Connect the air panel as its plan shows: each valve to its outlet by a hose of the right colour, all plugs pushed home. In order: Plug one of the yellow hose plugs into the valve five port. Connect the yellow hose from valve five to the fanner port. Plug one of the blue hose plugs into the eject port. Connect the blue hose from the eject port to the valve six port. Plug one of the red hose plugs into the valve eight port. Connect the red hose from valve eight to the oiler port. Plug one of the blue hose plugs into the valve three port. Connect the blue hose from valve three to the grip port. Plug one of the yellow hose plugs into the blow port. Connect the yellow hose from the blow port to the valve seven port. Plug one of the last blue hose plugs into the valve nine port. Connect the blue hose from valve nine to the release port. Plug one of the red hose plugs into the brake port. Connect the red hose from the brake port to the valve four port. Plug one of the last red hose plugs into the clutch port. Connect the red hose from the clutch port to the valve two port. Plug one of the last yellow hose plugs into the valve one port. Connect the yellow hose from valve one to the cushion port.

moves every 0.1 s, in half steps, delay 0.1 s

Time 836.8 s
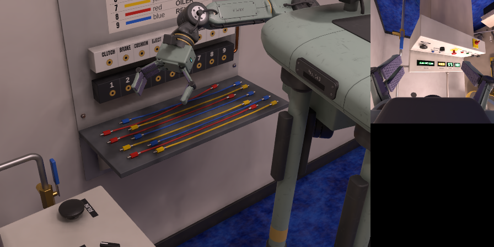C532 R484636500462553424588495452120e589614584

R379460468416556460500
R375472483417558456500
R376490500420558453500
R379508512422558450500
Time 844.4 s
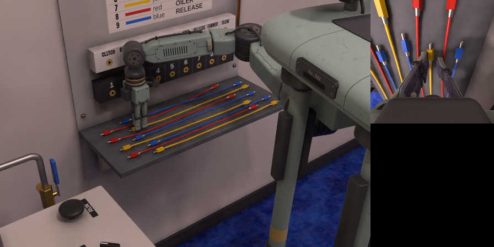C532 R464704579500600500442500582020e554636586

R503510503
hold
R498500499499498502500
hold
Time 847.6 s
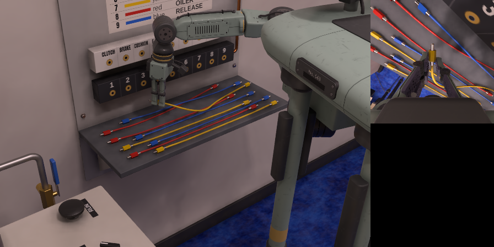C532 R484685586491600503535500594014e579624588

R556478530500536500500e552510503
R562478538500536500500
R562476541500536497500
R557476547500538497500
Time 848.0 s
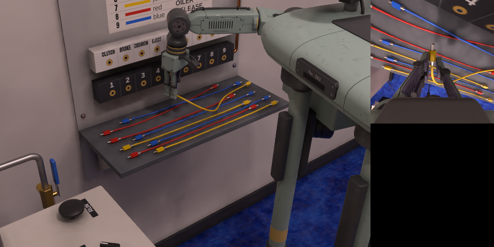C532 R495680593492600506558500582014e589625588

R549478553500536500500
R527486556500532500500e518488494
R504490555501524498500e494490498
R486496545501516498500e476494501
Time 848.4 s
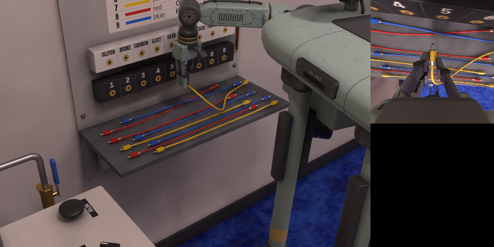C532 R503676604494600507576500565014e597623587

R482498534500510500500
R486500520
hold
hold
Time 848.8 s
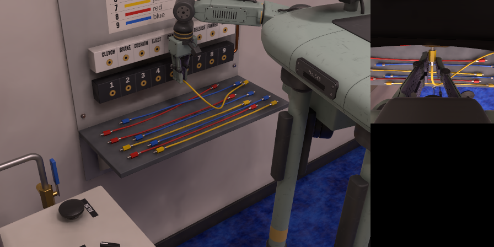C532 R500676610495600507580500560014e592622587

hold
hold
R496500507502500501500
R493500512
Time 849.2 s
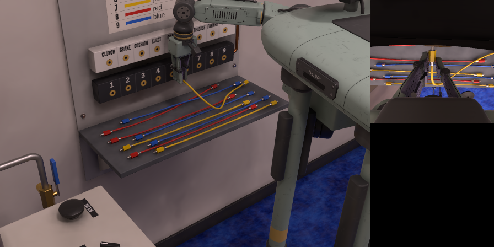C532 R500676610494600508580500560014e592622587

R493500512502500501500
R492500509
R494500508
R494500508
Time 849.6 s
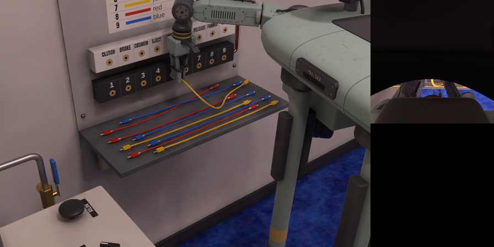C532 R499676612494599508580500560014e591623588

R496500507503500503500
R496498505509500505500
R496496505512500507500
R495494506511500509500
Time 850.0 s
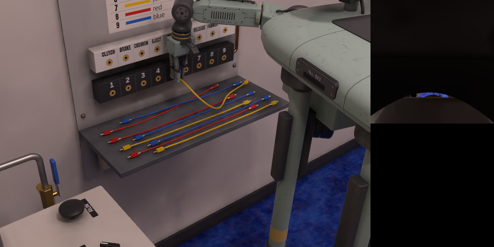C532 R498676613492599512580499560014e591623588

R494494508509500508500
R493494512509500508500
R490494515
R490494515
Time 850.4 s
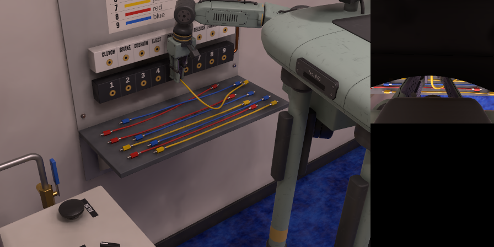C532 R498677614489598516580499560014e593623588

R489494517505502504500
R488496518e497492497
hold
R493496512505500504500
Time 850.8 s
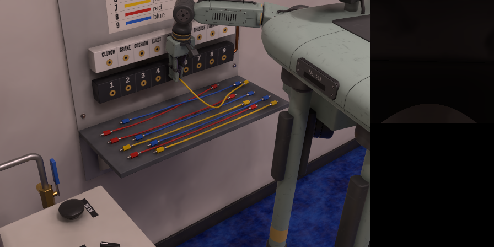C532 R497676615489598516580499560014e592623588

hold
hold
R498498506503500503516
R500500500
R503500497
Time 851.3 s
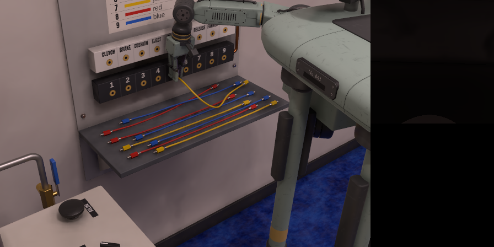C532 R497676615489598516580500560018e592623588

hold
R501498498500500500500
R500500500
hold
hold
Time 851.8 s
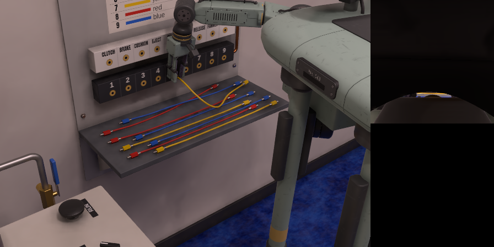C532 R497676615488598517580499560031e593622587

R505484494e504504501
R513470485500502500500e510512503
R529460480498508499500
R544464481497516500500
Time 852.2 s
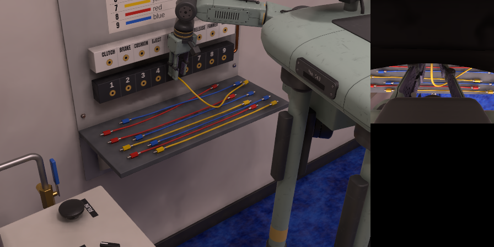C532 R499672613488598517581500559031e594623588

R557476500496524499500
R567490519493530499500
R572502538493536499500e547500490
R574510545493538499500e546500488
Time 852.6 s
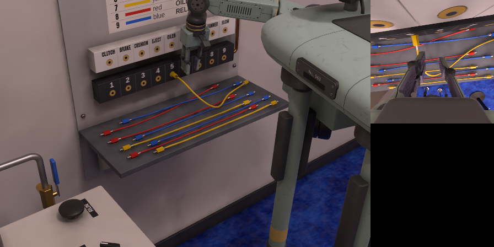C532 R511668614491598515590501543031e602622586

R572514548493538499500e540502489
R571516553492538501500e539508490
R569518554493538502500e533512494
R569518554493538502500e531512494
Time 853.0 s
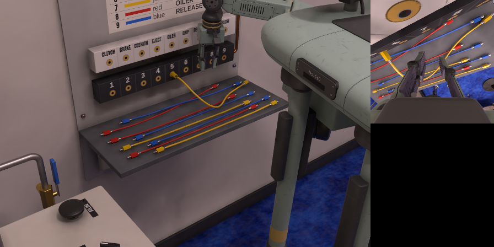C532 R526671624494599512598504517031e612623584

R568522553493538502500e532514493
R565524553495538503500e528516494
R562524553495536503500e522512495
R562524553495536503500
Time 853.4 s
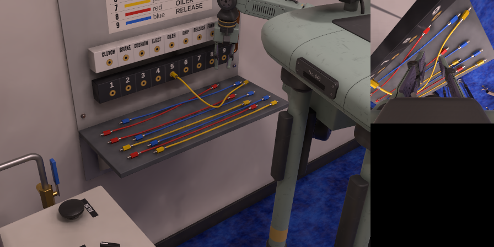C532 R540675635495600508599506489031e618626582

R564528555495538503500
R564530555496538505500
R561534555496538505500
R556536551496538505500e511518499
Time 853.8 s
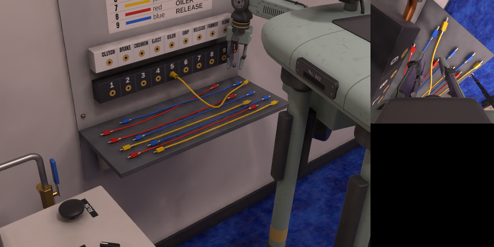C532 R553681647493600506593508463031e622630582

R550544546497536503500
R541546539499530504500
R525546526499522504500
R511536514500512503500
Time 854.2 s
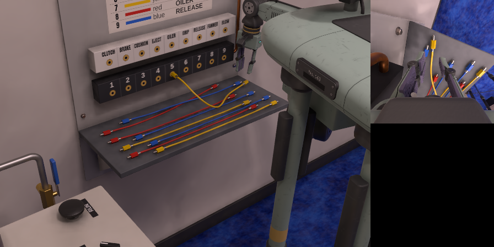C532 R563690656491600505581510442031e624635582

R501522506500506500500
hold
hold
hold
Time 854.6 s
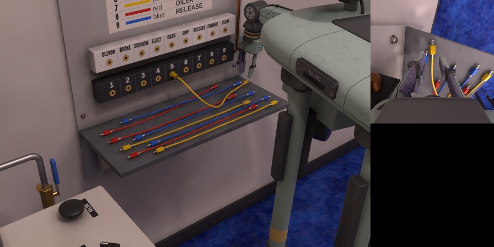C532 R563694657491599505578510438031e624638583

R511510512506500505489
R522520523511500509500
R530524527511500512500
R524522525510500510500
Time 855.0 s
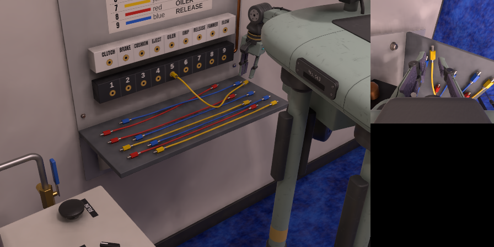C532 R566697660487599510578516439024e627640582

R513524516e514512493
R501526508
R496526505
R497524503
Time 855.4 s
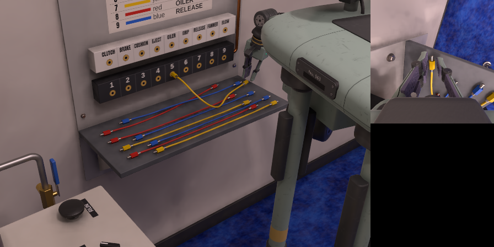C532 R568702663484598513577521440020e630644580

R507516495
R516504487502502501500
R522498482
R522498482500500500500
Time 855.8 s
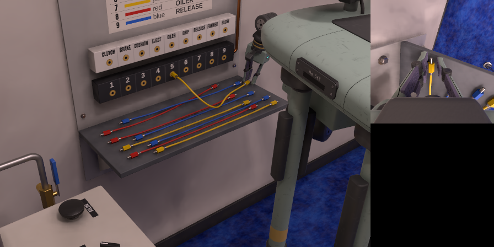C532 R570704661483598514576521439020e631646580

R512500489
R504502495498500499500
R492500494493500489500
R483500486490500481500
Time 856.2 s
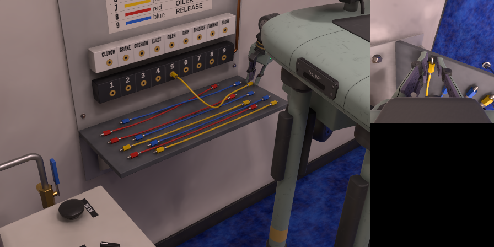C532 R572704659484598513577520439020e635646578

R478500482493500484500
R482500480e488482505
R485498480
R484500479498500499500
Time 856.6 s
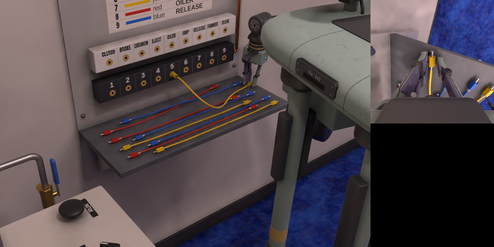C532 R569704656493599509578511438020e630642580

R487506487494500492500
R494510498488500483500
R496508502491500485500
hold
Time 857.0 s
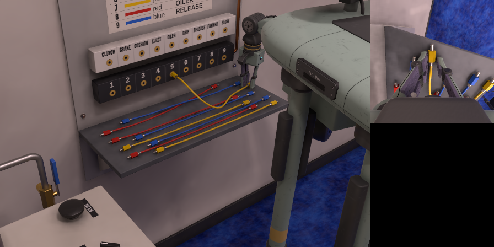C532 R567706654501600503579502438020e626641582

hold
R500500500500500500480
hold
hold
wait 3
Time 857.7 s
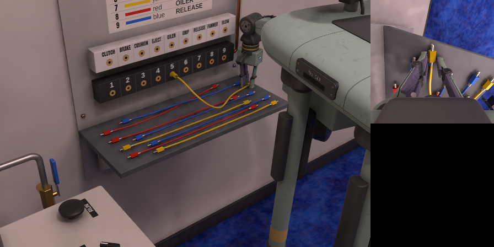C532 R566706654502600503578501438020e624641583

hold
hold
hold
hold
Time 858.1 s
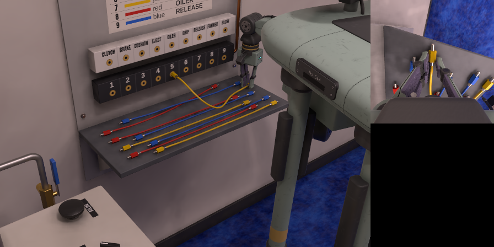C532 R566706654502600503578501438015e624641583

hold
hold
R500482500
R498462499500496500500
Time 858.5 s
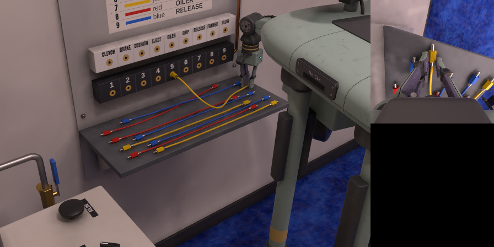C532 R566706654502600503578501438014e624641583

R498440493500486500500
R495430488500476500500e501464493
R490430481501468498500e503462490
R486440473500464497500e503466490
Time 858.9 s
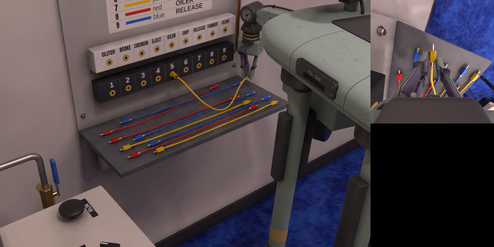C532 R566693652501600504585501448014e624636582

R483446470500462500500
R483448470500462500500
R480448468500462500500
R477450468500462500500
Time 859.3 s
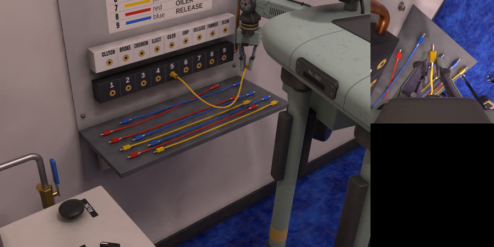C532 R562681646501600505596501473014e626630580

R476450470500462500500
R476448470500462500500e495474493
R474450471500462500500e491472495
R472450472500462500500
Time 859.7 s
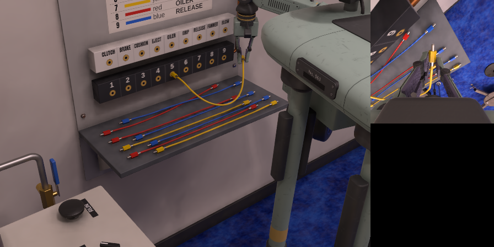C532 R557671639500600506600500500014e626625578

R472452472500462500500
R472452472500462500500
R467450473500462500500
R466450478500462500500
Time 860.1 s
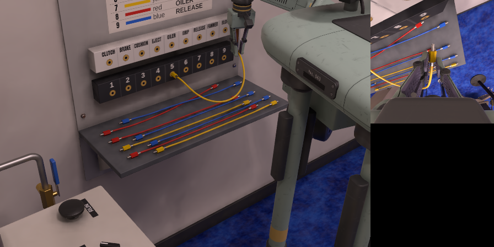C532 R551660633498600506596501528014e624621578

R464454484500464500500
R461456491502464501500e469482506
R459466506502468501500e461484510
R462478521500474500500
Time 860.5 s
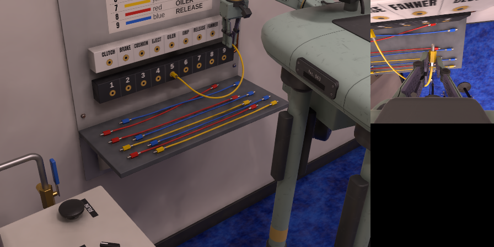C532 R543651631496600506585501552014e618618579

R468492530500482500500
R476498529503488500500
R488500518
hold
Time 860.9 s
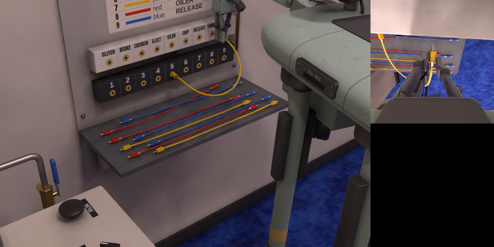C532 R537649636495600506578500562014e609618582

R500500500500500500500
hold
hold
R496500505500502500500
R492500509
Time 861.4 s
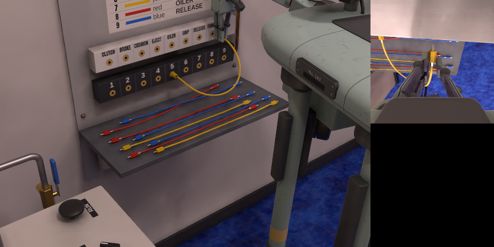C532 R537649636495600506578500562014e609618583

R491500511
R492500509
R494500508
R494500508
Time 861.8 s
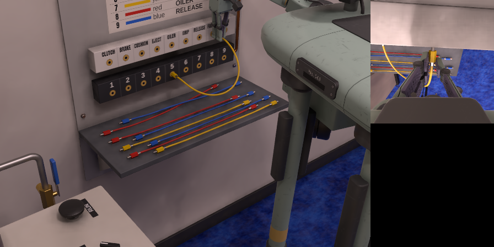C532 R535649639495600506579500562014e606618583

R494500508
R492498509
R491498511
R490500512
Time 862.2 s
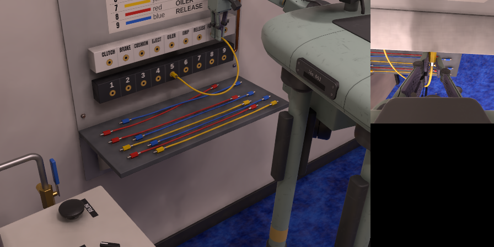C532 R535649640496600505579500562014e604618584

R490500512
R490500512
R489500514
R489500514
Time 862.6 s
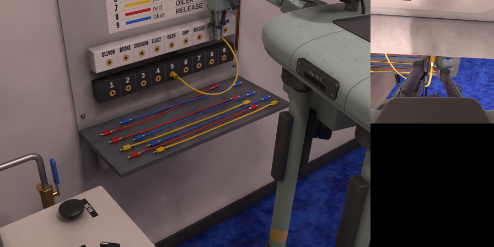C532 R534649641497600504579500562014e602619584

R491500511
hold
hold
R497500503502500501516
R500500500
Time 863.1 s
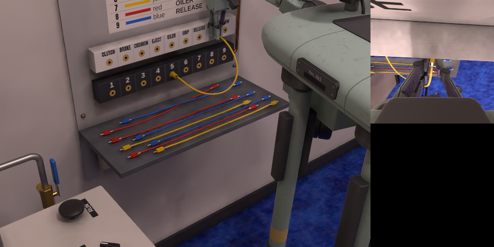C532 R533649641496600504579500562014e601619585

R503500497500500500500
hold
hold
hold
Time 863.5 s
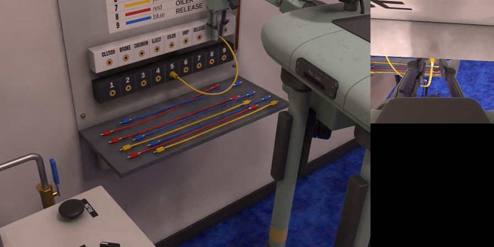C532 R533649641496600505579500562030e601619585

hold
hold
R502484494e499484494
R507468485500498500500
R508458471501494498500
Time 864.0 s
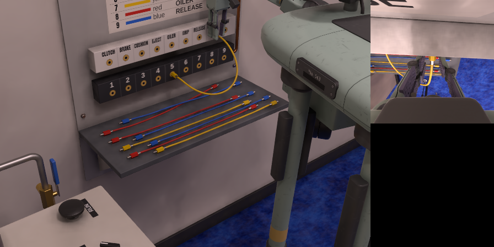C532 R534647641496600505579500562030e601618584

R503462456501488496500
R480476442504480493500
R458492435506472492500e495484493
R438510434508466491500e484490497
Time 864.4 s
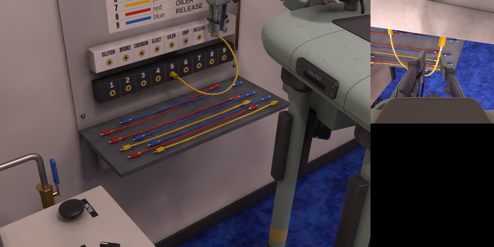C532 R532640631499600507571496570031e604613582

R431524436508464491500e473496504
R427534441508464491500e465502508
R428538443509464492500e464506509
R429540447511464493500e464508509
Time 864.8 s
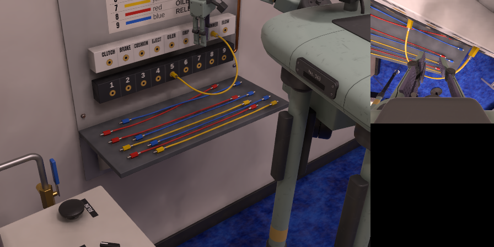C532 R518646618503599513551487585031e599612582

R430544450509464495500e461510510
R431546451509464495500e458512510
R430548450511464496500e457512509
R430548453513464497500e455512507
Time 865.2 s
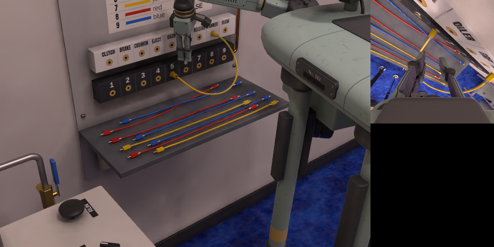C532 R503655607503598522526478594031e590614584

R433550456513466497500e457512506
R433552456511466499500
R433554458511466499500
R435554460511464499500
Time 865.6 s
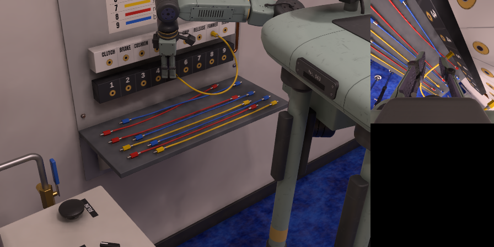C532 R489665598499595531502469595031e581617585

R433556458513464500500e456518503
R435556462513464503500e460518501
R437554464513464503500e460522501
R437558467513464503500e462528502
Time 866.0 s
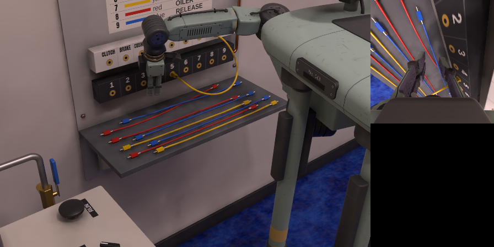C532 R475677590490592538478461589030e571621586

R439562471510466503500e463532504
R444564480509466505500e471534504
R450564488509470505500e476532504
R466554501507480504500
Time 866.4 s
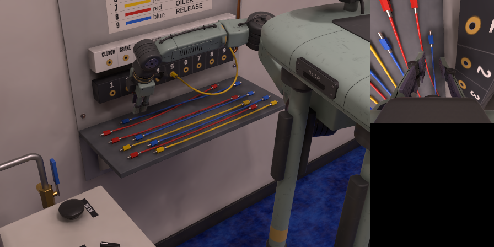C532 R463690584478588541458453578031e562627587

R479538506505488504500
R492518509
R499506504
hold
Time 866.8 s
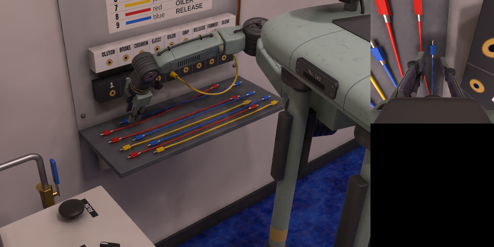C532 R459697585473587542453450573030e560632587

hold
R511506514502498501470
R521512528
R525522533
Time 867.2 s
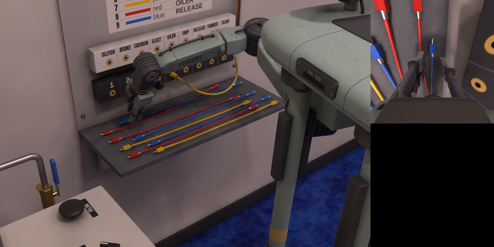C532 R460698587473586542453450572028e561632588

R520528526502500501500
R513530513
R507524501
R510514488e504498501
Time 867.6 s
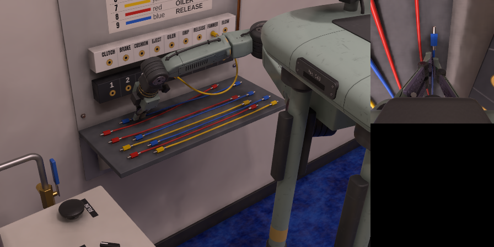C532 R464703591472586543453449572000e567635590

R515506479e506492499
R517500473e510490500
R516498474
R510492485500500500500
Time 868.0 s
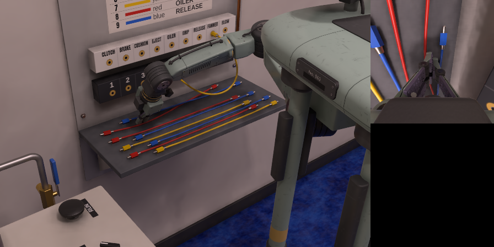C532 R467705587472586543453449572000e568635590

R501488498
R488482518
R478480534
R469488544
